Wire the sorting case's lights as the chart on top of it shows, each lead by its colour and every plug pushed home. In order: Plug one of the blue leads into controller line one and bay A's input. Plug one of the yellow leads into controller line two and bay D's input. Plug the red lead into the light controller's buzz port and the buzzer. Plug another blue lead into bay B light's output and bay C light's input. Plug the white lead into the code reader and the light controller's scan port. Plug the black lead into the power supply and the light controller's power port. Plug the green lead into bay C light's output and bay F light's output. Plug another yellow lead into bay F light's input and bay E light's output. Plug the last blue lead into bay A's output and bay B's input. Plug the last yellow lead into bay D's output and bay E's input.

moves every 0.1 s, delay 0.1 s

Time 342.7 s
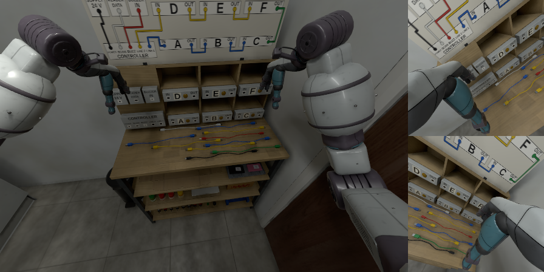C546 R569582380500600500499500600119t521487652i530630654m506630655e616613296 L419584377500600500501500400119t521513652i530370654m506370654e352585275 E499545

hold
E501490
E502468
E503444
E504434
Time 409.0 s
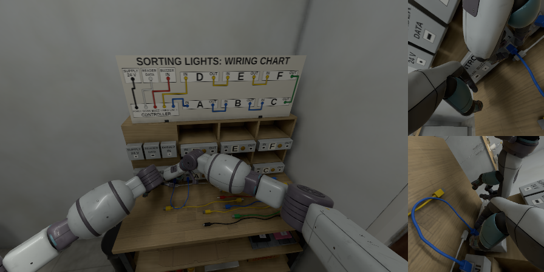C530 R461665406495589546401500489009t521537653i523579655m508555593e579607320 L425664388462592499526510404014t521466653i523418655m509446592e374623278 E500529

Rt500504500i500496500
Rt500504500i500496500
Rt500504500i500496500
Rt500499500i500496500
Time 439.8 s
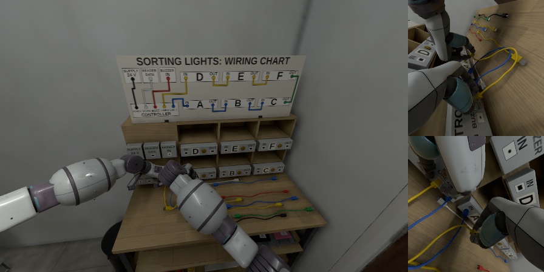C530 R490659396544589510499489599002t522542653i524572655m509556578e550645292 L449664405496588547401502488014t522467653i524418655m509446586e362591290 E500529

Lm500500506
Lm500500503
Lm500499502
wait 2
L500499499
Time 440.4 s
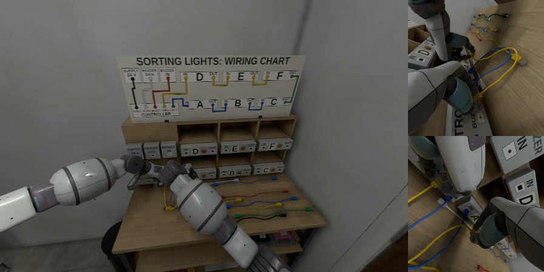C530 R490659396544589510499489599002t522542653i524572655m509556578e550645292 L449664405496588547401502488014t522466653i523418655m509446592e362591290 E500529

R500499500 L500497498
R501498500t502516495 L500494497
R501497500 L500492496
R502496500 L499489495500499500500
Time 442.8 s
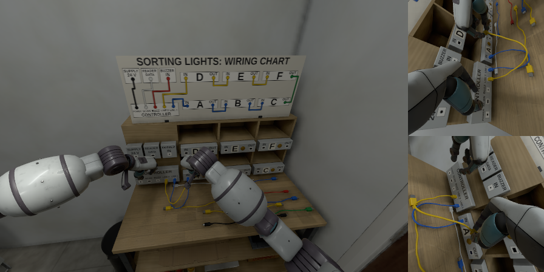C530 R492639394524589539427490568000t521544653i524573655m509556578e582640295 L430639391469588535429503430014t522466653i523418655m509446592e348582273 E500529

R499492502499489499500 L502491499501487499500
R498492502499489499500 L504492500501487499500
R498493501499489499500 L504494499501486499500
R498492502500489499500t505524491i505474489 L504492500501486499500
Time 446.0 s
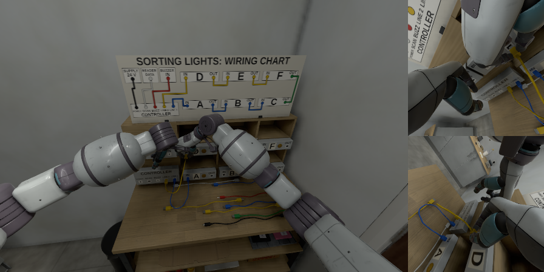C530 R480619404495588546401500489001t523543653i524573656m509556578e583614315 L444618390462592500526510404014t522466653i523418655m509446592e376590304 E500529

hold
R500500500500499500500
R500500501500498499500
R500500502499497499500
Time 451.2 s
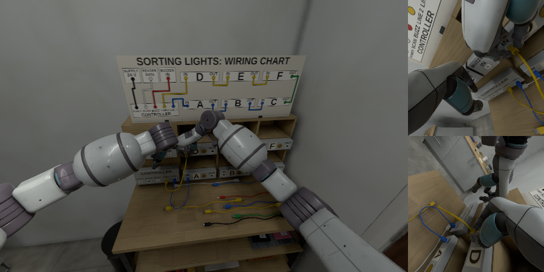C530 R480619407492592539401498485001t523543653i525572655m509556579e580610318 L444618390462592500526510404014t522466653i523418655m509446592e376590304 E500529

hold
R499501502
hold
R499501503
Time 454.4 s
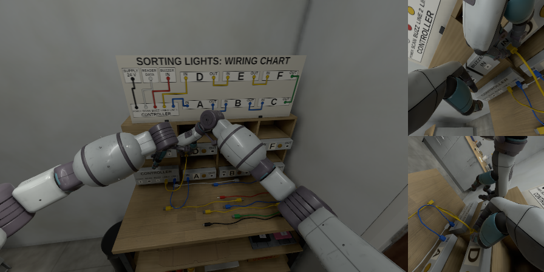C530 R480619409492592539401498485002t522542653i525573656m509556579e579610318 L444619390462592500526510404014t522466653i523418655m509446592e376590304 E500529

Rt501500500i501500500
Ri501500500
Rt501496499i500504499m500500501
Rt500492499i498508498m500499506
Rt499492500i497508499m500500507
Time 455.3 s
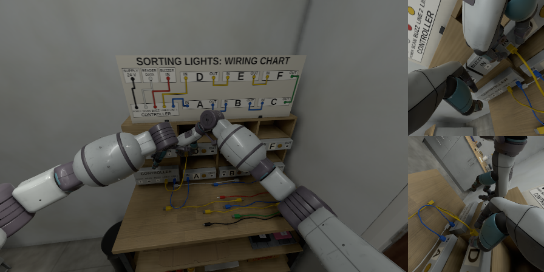C530 R480619408492592539401498485014t521534653i523582655m509555590e579610319 L444619390462592500526510404014t522466653i523418655m509446592e376590304 E500529

Rm500500502
hold
R501497499t500502500i500498500m499499503 L500500497t500499500i500502500
R501491496t500505499i500496499m500499501 L500499494e497496499
R503485493500501500500t500501500i499500500m500500501 L501497488500501500500
R507482489500503500500t500502500i500499500e512494499 L502496483500503500500t499499500
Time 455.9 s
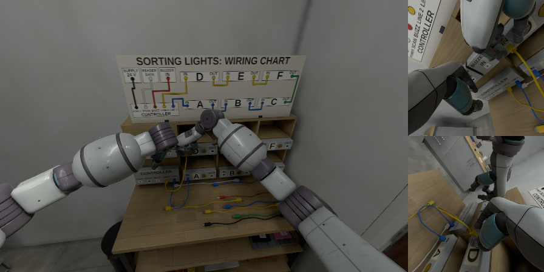C530 R480616407492592539401498485010t522537653i523580654m509554592e580609319 L444618388462592500526511404012t522465653i523419655m509446592e375589303 E500529

R513484486500506500500t501508498i501492498m500500498 L503500479500506500500
R520489484500510500500t500499500i500501500m500500501 L503501478500509500500
R524495482500511500500i500502501 L502503477499511500500
R526496482500512500500 L502503478499512500500
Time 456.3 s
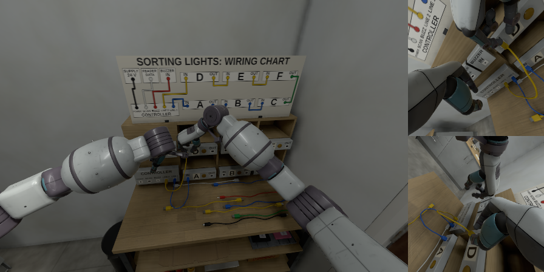C530 R487611402497592540400498496006t522539652i524578654m509554592e589610316 L445618380462592504516511402011t521464653i523420655m509446592e369589298 E500529

R523495485500511500500 L502502481500511500500
R517497489499508500500 L501501486500508500500
R511498494499505500500 L500501492499505500500
R505499498 L500501497
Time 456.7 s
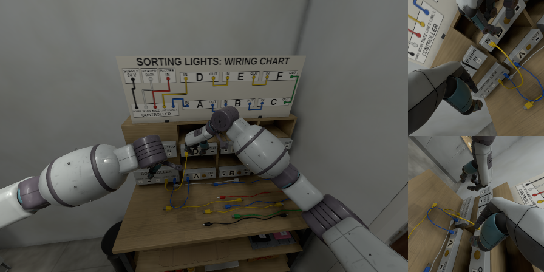C530 R496609396502591540401498510011t521536653i523580655m509554593e597612312 L446619373462592510502511401011t521464653i523420655m509446592e363589293 E500529

hold
L500500501500500499500
hold
hold
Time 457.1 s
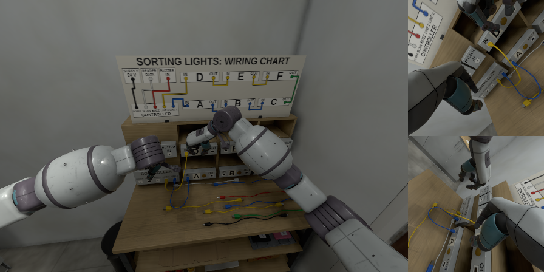C530 R497609395502592540401498511011t521536653i523580655m509554593e597612311 L446619372463592509500510401011t521464653i523420655m509446592e363589292 E500529

Re494506499
Re484516497
Re477522495
Re473523495
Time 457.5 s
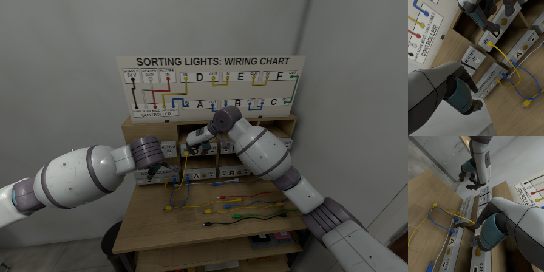C530 R497609395502592540401497511011t521536653i523580655m509554593e591618310 L446619372463592509500510401011t521464653i523420655m509446592e363589292 E500529

Re471522495
Re475517495 L500500499
hold
hold
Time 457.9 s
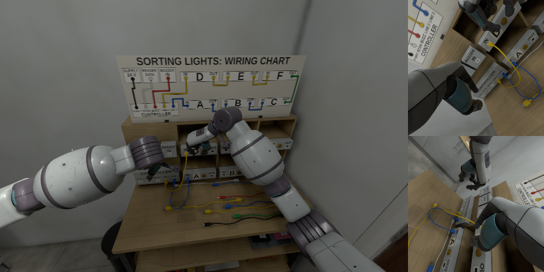C530 R496609395502592540401497511011t521536653i523580655m509554593e582624308 L446619372463592509500510401011t521464653i523420655m509446592e363588292 E500529

hold
hold
hold
R502500500500501500500 L501500500
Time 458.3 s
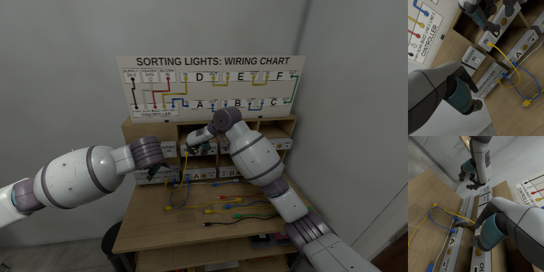C530 R496609395502592540401498511011t521536653i523580655m509554593e582624308 L446619372463592509500510401011t521464653i523420655m509446592e363589292 E500529

R505501500500502500500 L503501499500501500500
R509502499500503500500 L506502498500503500500
R514504499500505500500 L509503497500504500500
R519506498500507500500 L512504495500505500500
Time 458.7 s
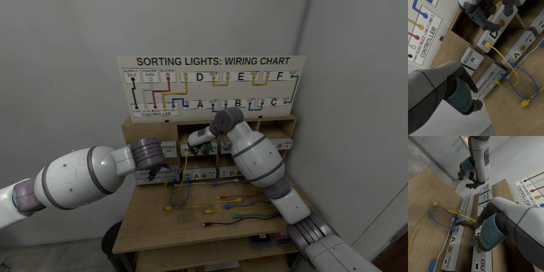C530 R499610395504592540401498514011t521536653i523580655m509554593e584625308 L448620372463592510498510401011t521464653i523420655m509446592e364589292 E500529

R524508497500509500500 L515506494500507500500e501500502
R529509497500510500500 L518506493500509500500
R533509498500512500500 L519506493500510500500
R536509498501513500500e518510482 L521506492500510500500
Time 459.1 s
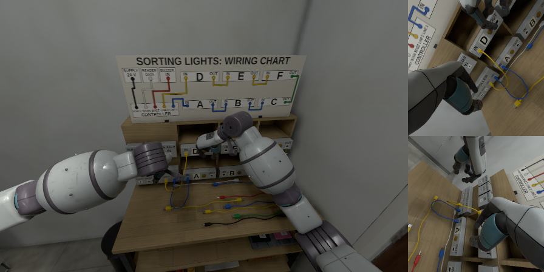C530 R510613394509592539404497528011t521536653i523580655m509554593e590628303 L455622369464592514487510401011t521464653i523420655m509446592e364589292 E500529

R537511497500513499500 L522508492500510500500
R537511496500514499500 L523509492500511500500
R537511496500514500500 L524510493500510500500
R538513496500513499500 L524511497499507500500
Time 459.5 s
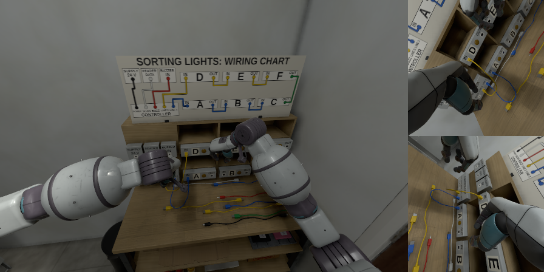C530 R528618392517592536413497549011t521536653i523580655m509554593e600633293 L466626366466592520470510405011t521464653i523420655m509446592e367593294 E500529

R538516497501512498500 L524513501499503501500
R538517497501512498500 L524514504499500502500e522508518
R539519497501512498500 L524515506499499503500
R539518498501512498500e515509478 L524514507498499503500
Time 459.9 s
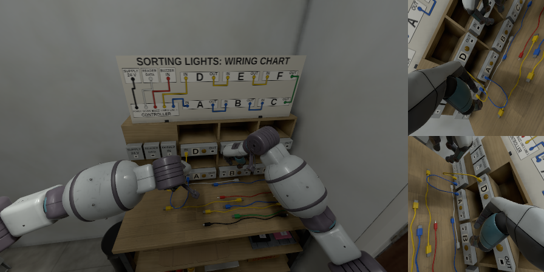C530 R545625390526591533423499563011t521536653i523580655m509554593e609637283 L475631367464591520468508406011t521464653i523420655m509446592e376596300 E500529

R539518497501512498500 L524515506498499503500
R538518497501512498500 L523515506499498503500
R538519497501512498500 L523516506499498503500
R538519498500512498500 L523516507499498503500
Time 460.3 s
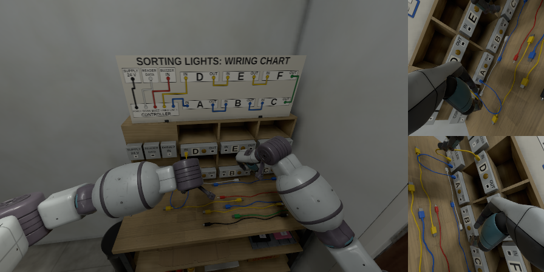C530 R562633389533590529435499576011t521536653i523580655m509554593e615640274 L485638369460590516470504405011t521464653i523420655m509446592e388601307 E500529

R538519498500512498500 L523516508499499502500e527506513
R538518498501511498500 L524516509499499502500
R538518498501511498500 L524515509499498503500
R538519499501512498500 L526516508499497503500
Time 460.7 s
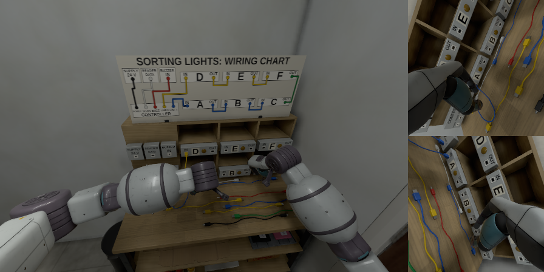C530 R579641388540589523449500586011t521536653i523580655m509554593e620641266 L495645373456589513473501404011t521464653i523420655m509446592e400604313 E500529

R538520502501512499500 L528517510500495502500
R536522505501511499500 L530519513500492501500e540510511
R535523508500510499500 L531521515500490500500
R534523509500510499500 L532521516501489500500
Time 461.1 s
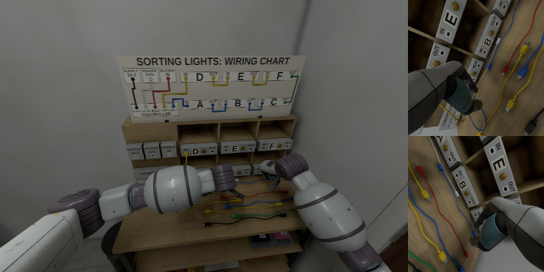C530 R594650390544588517464500593011t521536653i523580655m509554593e622643261 L507652378453588507484499401011t521464653i523420655m509446592e417609318 E500529

R534523510500510500500 L532522514501489500500
R533522510501510500500 L531520513501489500500e545508506
R532520510501510500500 L530518513501490500500
R528519508501508499500 L526516512501491500500
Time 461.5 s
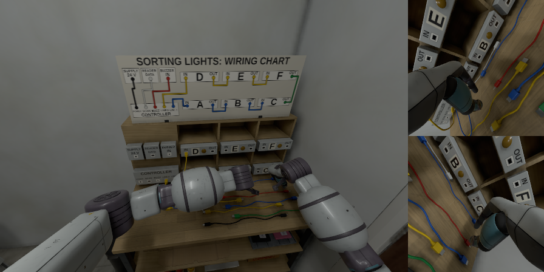C530 R607658393545588511476500597011t521536653i523580655m509554593e622643259 L519660382452588500498500400011t521464653i523420655m509446592e432612319 E500529

R524516508501507499500 L522514510501493499500
R519513506500506499500 L517511509501494499500
R514510504500504500500 L513509507500496500500
R509507503501502500500 L509507504500497500500
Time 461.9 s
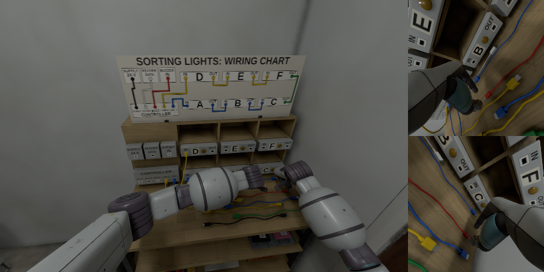C530 R617664395547588506486501599011t521536653i523580655m509554593e621644260 L528666386453588495509500400011t521464653i523420655m509446592e447614320 E500529

R506505501501502500500 L505505502
R503502500 L503502500
L500500500501500500500
hold
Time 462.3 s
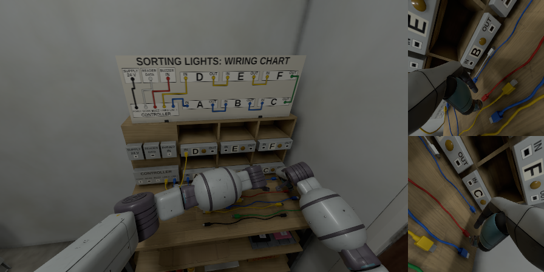C530 R619666396547588506489500599011t521536653i523580655m509554593e620644259 L530667387453588494511500401011t521464653i523420655m509446592e452614319 E500529

hold
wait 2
R500502501i500499500 L500501500t500499500i500502500
R500503501t500504500i500495499m500500499 L500503500t501494499i501506499m500500499
R500506501t500501500i500499500 L500506500500501500500t500498500i500502500m500500501
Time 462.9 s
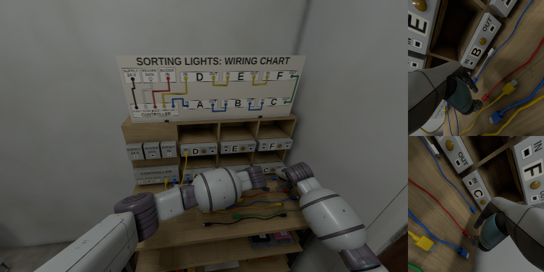C530 R619667396547588506489500599011t521536653i523580655m509554593e620644259 L530668387453588495511500401010t521464653i523421655m509446592e452615319 E500529

R500508500499499500500t500503499i500497499 L499507501500502499500t500497499i500503499m499500500
R500509500t500499500i500501500 L499507501t500501500i500499500m500500501
R500508501m500500501 L499507501i500499500e498499500
R500508501t500499501 L500507500
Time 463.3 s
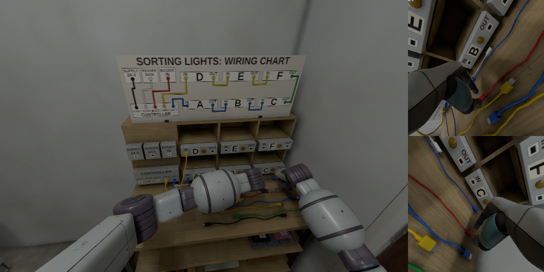C530 R619670396547588505488501599007t522538652i524577654m509555592e620645259 L530671387454588495510500400006t522461653i524424654m508446593e451616319 E500529

R500508500 L500507501
R500507499 L501506500
R500505500 L501504500
R500503500 L500502500
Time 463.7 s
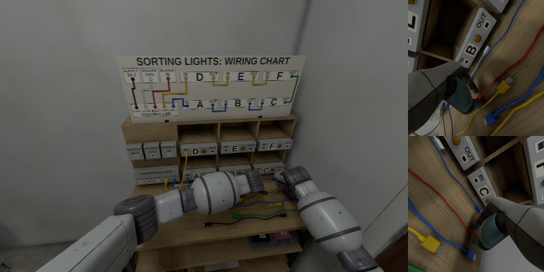C530 R619673396547588505488501599008t521537653i524578654m509555593e619645259 L530673388453588495510500400007t522461653i524423655m509446593e451616318 E500529

R500503500 L500503500
R500503499 L499502500
R501502500 L500502500
hold
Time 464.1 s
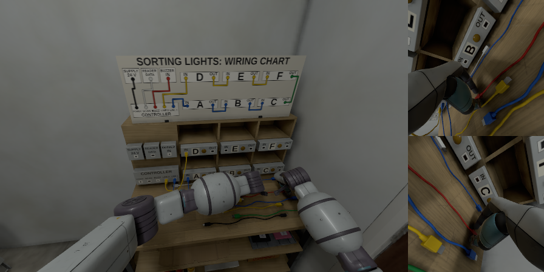C530 R619674396547588505488500599008t521537653i523578654m509555593e619646258 L530674388454588496510500400007t522461653i524423655m509446593e451617318 E500529

hold
R500501500
Ri500501501
Rt500502500i500500501 Lt500499500
Rt500506500i500497500 Lt500496500i501504500
Ri501495500
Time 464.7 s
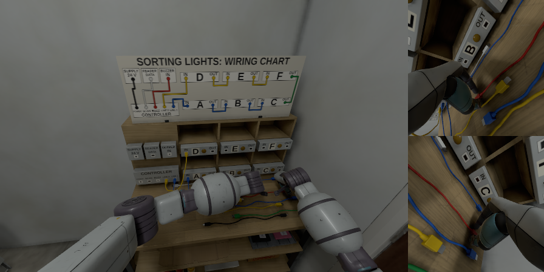C530 R619674396547588506488500599007t522538653i523578655m509555593e619646258 L530674388454588496510500400007t522461653i523423655m509446593e452617318 E500529

Rt500505500i501494500 Lt500496500
Rt500505500i501494500 Lt500497500i501505500
Rt500505500i501493500 Lt500497500i501505500
Rt500502500i501492499 Lt500497500i501506500
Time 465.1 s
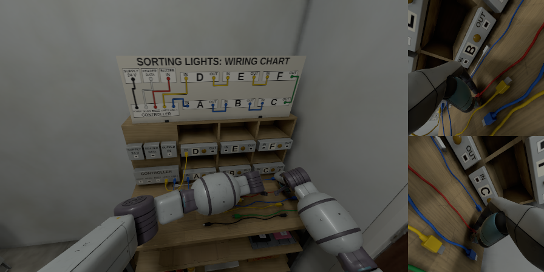C530 R619674397547588506488500599000t522545654i524575656m509555593e619646258 L530674388454589496510501400001t522456653i524425656m509446593e452617318 E500529

Rt501510496i502486495m500500498 Lt500497500i501508499
Rt502522491i504476490m500499496 Lt500497499i501507498m500500499
Rt504532486i506469485 Lt501489496i503515494m500500497
Rt504531487m500500496 Lt502480493i504523491m500501496
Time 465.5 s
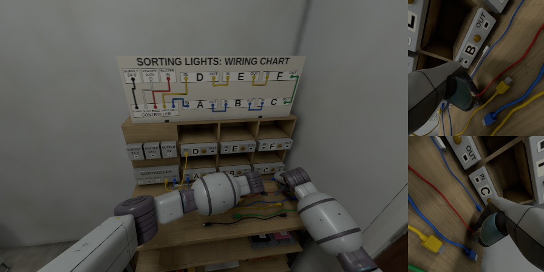C530 R619674397547588506488500599000t521546653i524572655m509554591e619646258 L530674388454588496510501400000t522455653i524427656m509445593e452617318 E500529

Rm500500496 Lt502478491i504524490m500500496
Rm500500496 Lt502478492i504523491m500500496
Rm500500496 Lm500500496
Lm500500496
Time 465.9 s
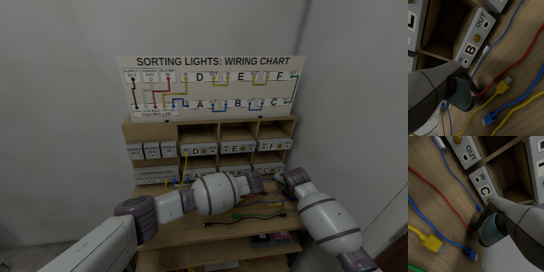C530 R619674396547588506488500599000t521546653i524571655m509554586e619646258 L530674388454588496510500400000t521454652i524428655m509446587e452617318 E500529

Rm500500496 Lm500500496
hold
Rm500500496 Lt503479492m500500496
R500499501 L500499500
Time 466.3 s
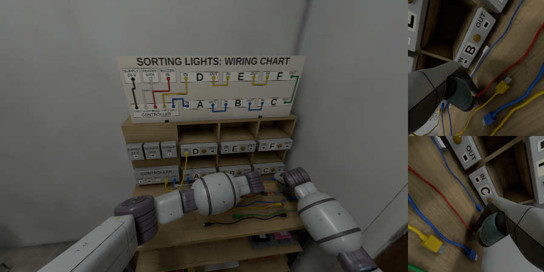C530 R619674396547588506488500599000t521546653i524571655m509554581e619646258 L530674388454588496510500400000t521454653i524428655m509446583e452617318 E500529

R500496501t505531487m500501498 L500496500
R500491501t505528488i505473488m500502499 L500492500t503481493i504520492m500499498
R499488500t504522492i503480492m500502498 L500489500t502488496i502513495m500499498
R498489499t502509497i501493498 L500489499t501491497i501510497m500499498
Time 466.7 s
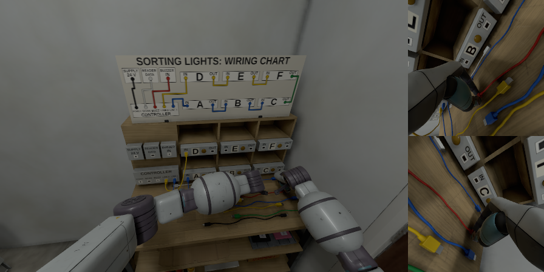C530 R619671397547588505488500599000t521553651i526563652m509556579e620645259 L530672388454589496510500400000t522454653i525429655m509445579e451616318 E500529

R499490499t503511496i502490496 L500490499
R500492500t501494502i499507502m500498515 L500492500
R500495501t501498502i499503502 L500494500i502511497
R499498500i499502502
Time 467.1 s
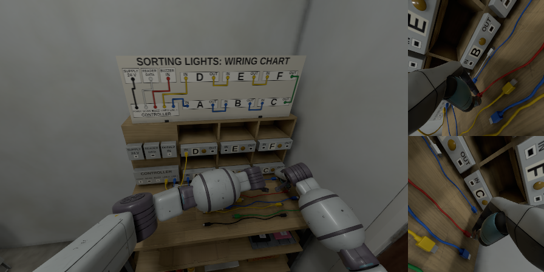C530 R619668396547588506488500599000t521552651i526564653m509555581e620644260 L530668388454589496510500400000t522455653i524428655m509444578e451615319 E500529

R499499500t500502501i500498501
R500500500t501505498i501494498
Rt502518494i503482493m500500497
Rt504529488i506472487m500499496
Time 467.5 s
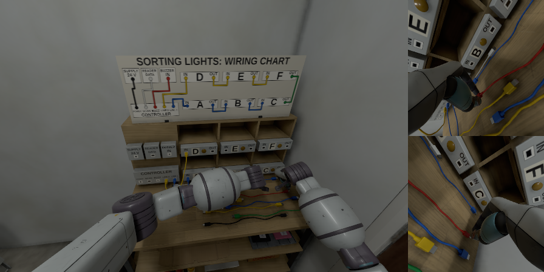C530 R619667397547588505488500599000t521551653i525565655m509554592e620644260 L530667388454588496510500400000t522455653i524428655m509444578e451614319 E500529

Rt504530487i506471486m500500496
Rm500500496
Rm500500496 L500501500
Rm500500496
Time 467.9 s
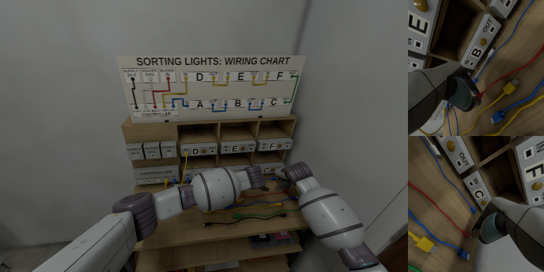C530 R619667397547588505488500599000t520553652i525565655m509554587e620644260 L530667388454588496510500400000t522454652i525430655m509444578e451614319 E500529

Rm500500496 Lt500494498i501507497m500500501
Rm500500496 Lt501492497i502509496
Rm500500496 Lt499503502i499498502m500501515
Rm500501497 Lt499501502i499499502
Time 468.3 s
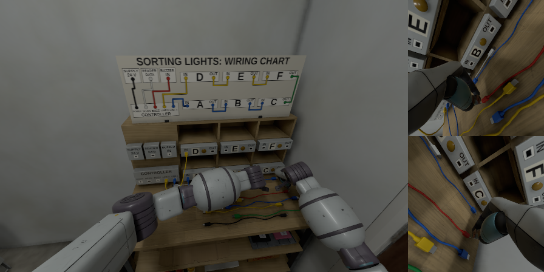C530 R619667397547588505488500599000t520553652i525565655m509554582e620644260 L530667388454588496510500400000t522450651i526435653m509444579e451614319 E500529

Rm500501498 Li499501501
Rm500501499 Lt500502501i500498500
Rt504520491i504479490m500500502 Lt500505500i499493499
Rt502501498i500498498m500500507 Lt501509500i499489500
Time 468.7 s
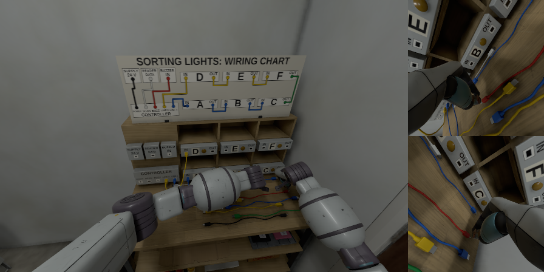C530 R619667397547588505488500599000t520553652i525565655m509555579e620644260 L530667388454588496510500400000t521453653i525433655m509445593e451614319 E500529

Rt501486501i498512500m500500507 Lt501509500i499490500
Rt501485501i498514501m500499510 Lt500506500
Rm499500507
Rm500500503
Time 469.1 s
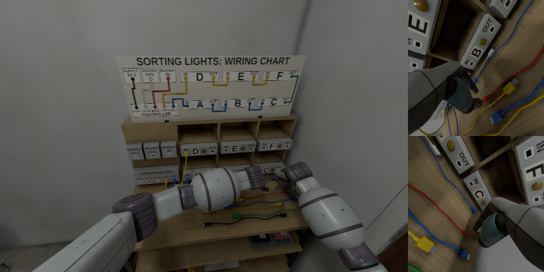C530 R619667397547588505488500599001t521543653i524574654m509555588e620644260 L530667388454588496510500400008t522462653i524422655m509445593e451614319 E500529

Rm500500502
hold
hold
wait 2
R500502499501499500500 L500502499501501500500
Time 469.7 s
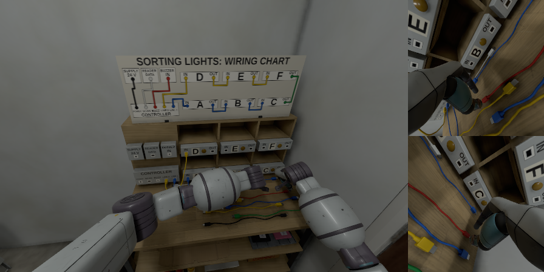C530 R619667397547588505488500599009t521537653i523579655m509554593e620644260 L530667388454588496510500400008t521462653i524422655m509445593e451614319 E500529

R500503498503498500500 L499503498503502500500
R500506497505497501500 L499506497504502501500
R501508497506496501500 L499506496505502501500
R501509498506495501500 L499508496506502501500
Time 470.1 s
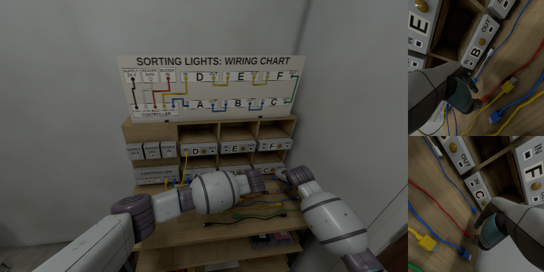C530 R619669396546588513484494598009t521537653i523579655m509554593e622646255 L529669387453588502507505400009t521462653i524422655m509445593e449616318 E500529

R501508498505496501500 L499508497505502500500
R501507499 L500509498503502500500e496501499
R501508500501499500500 L500508500
R500507501 L500507501
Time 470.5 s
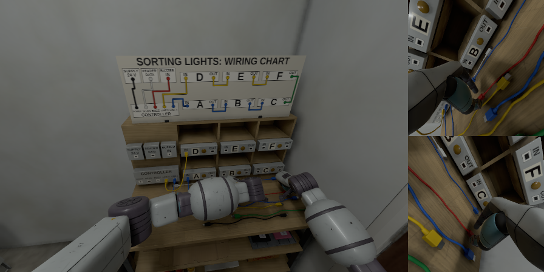C530 R619672396544588518480490597009t521537653i523579655m509554593e622647251 L529673386453588508504511401009t521462653i524422655m509445593e447617318 E500529

R500507500 L500505500
R500504499 L500503500
R500503499 L499504500t501501500
R500503500 L500505500
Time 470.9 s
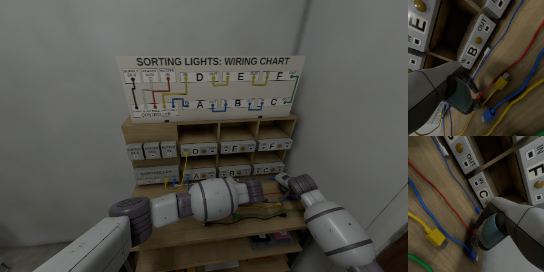C530 R619674396544588519480490597008t521538653i523579655m509554593e622647251 L529674387453588507504510401008t520462653i524422655m509445593e447617318 E500529

R500504500 L500505500
L499505500t503502501
Rt502498501
Lt504503501
hold
Rt502500501i500497500 Lt503501501i500502500
Rt502504501i501494500 Lt502497501i500505500
